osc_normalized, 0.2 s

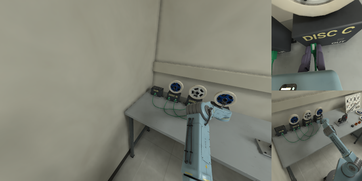R 659 -514 47, 70 -46 -54, -55 -84 0, 15. Base. Camera 30 186 626, 87 1 -50, 1 -100 0

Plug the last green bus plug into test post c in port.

[0.004, 0.002, 0.000, 0.000, 0.000, 0.000, 0.20, 0.000, 0.000, 0.000]
